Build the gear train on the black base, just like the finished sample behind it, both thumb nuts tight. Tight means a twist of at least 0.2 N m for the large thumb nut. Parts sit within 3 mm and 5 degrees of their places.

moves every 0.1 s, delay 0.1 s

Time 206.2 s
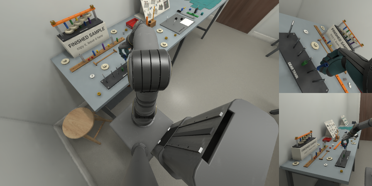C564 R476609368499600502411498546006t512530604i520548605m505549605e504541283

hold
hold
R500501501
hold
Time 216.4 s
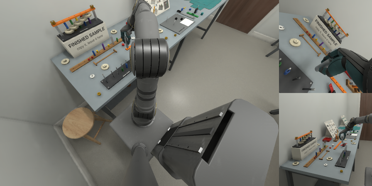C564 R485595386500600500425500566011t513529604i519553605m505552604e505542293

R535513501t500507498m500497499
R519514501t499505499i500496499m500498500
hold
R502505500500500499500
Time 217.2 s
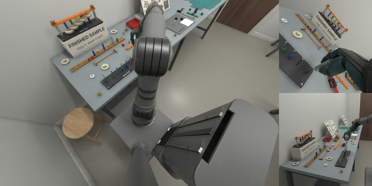C564 R494600386500600500424500565011t512529604i521552605m505552605e507542294

hold
hold
R499500501
hold
Rt502507498m500496498
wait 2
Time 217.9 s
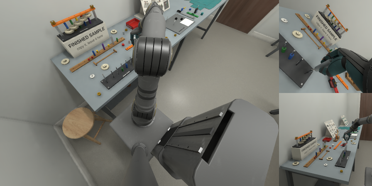C564 R493600386500600500424500565011t512528604i521552605m505551605e507542295

hold
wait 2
R499500501500500501500
R500502501499500503500
R500503501499500504500
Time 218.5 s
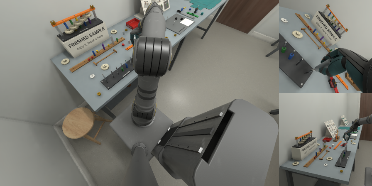C564 R493600386500600500424500565011t513528605i521552605m505551605e507543295

R500505501
R500506500
R500506500
R500506500
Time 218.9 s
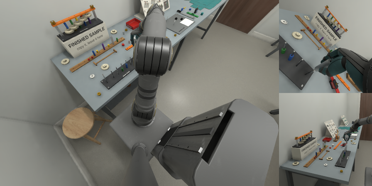C564 R493601386497600499424498565011t513528605i521552605m505551605e507543295

R500506500i498495498m500498499
R500505501
hold
hold
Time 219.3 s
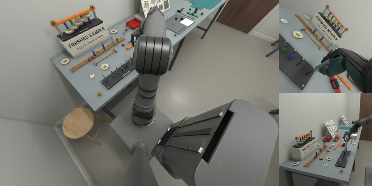C564 R493603386497600499424498565011t513528605i520552605m505551605e507543296

hold
R499500500
hold
hold
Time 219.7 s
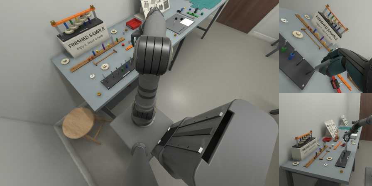C564 R493603386497600499424498565011t513528605i519552605m505551605e507543296

R500513500
R500526500
R500541500
R500548501
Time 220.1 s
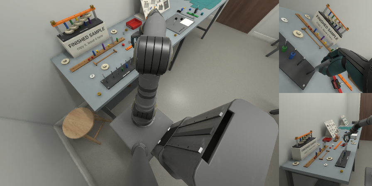C564 R493608386497600499424498565011t513528605i519552605m505551605e508543297

R500548500
R500543500
R499532500t500509498
R499520500t500508498m500498500
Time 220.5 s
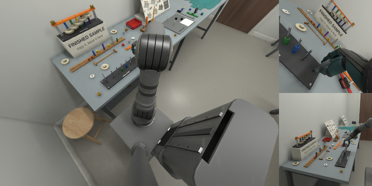C564 R493620386497600499424498565011t513528605i519552605m505551604e508544300

hold
R500504500
hold
hold
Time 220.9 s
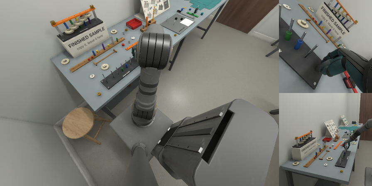C564 R493625386497600499424498565011t512528605i519552605m505552605e509545302

hold
Rt501504499i500498499m500499499
R499499501t500499500i500499500m500499500
R499498501i500501500m500501500
R499496501t500498500i500502500m500502500
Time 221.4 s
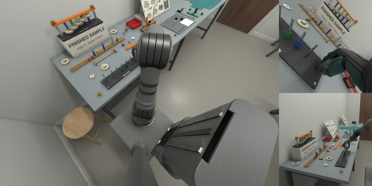C564 R493625386497600499424498565013t512527605i520553605m505552605e509545302

R500485500t500498500i500503500m500503500
R500471500t500497500i500503500m500504500
R500453500t500493500i500506500m500506500
R497442501i500504500
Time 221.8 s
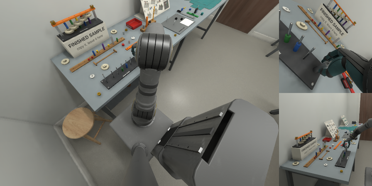C564 R493618386497600499424498565020t512524605i520557605m505556605e508544300

R485443502499501500500
R469453503499502500500
R450473504500502499500t501499500
R438489505500503499500
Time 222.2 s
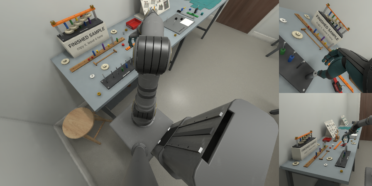C564 R486603387497600498425499566028t512519605i520560605m505559605e506543296

R430502505
R427507506500503500500
R426509506501503500500
R425509506501503500500
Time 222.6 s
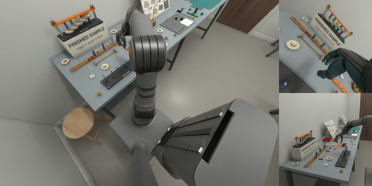C564 R465604389498600498427500569028t513519605i520560605m505559605e503543299

R425510505501503500500
R425510505501503500500
R426510506501503500500
R426510506501503500500e475516529
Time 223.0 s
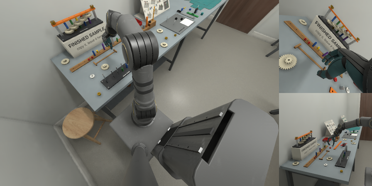C564 R442607390499600499429500571028t513519605i520560605m505559605e498546306

R426510506501503500500
R426511506501503500500
R428517505501503500500
R433525505
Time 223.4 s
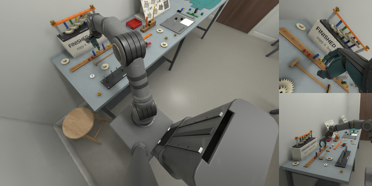C564 R420611392499600499432500573028t513519605i520560605m505559605e488552314

R448537504501503499500
R464545503
R481540501
R492530501
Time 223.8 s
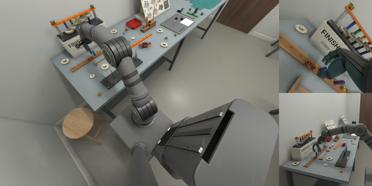C564 R406622393500600500434501575028t513519605i520560605m505559605e478560319

R497517500
hold
hold
hold
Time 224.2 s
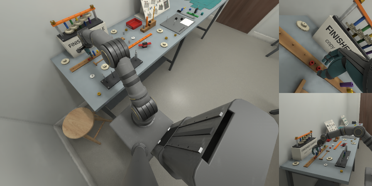C564 R405627393500600500434500575028t513519605i520560605m505559605e477561320

hold
hold
hold
R501499500
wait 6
R501510501t500503499
R501519501t500507499i500498500m500497500
